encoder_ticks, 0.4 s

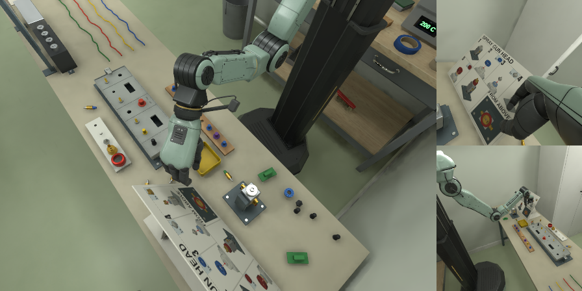R joints -20 31 88 19 -82 -14, 678 322 200, -3 15 -99, 76 64 7, 14, tips 19 33 149, 20 80 150, 8 52 90, -13 48 80. Torso joints 755. Camera 743 554 799, -24 -41 -88, -90 44 4
1816,2404,3051,2264,1114,1892,14,19,33,149,20,80,150,8,52,90,-13,48,80,755

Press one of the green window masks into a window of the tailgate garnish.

1676,2416,3030,2187,1148,1961,13,19,34,149,20,79,149,8,52,90,-13,48,80,755
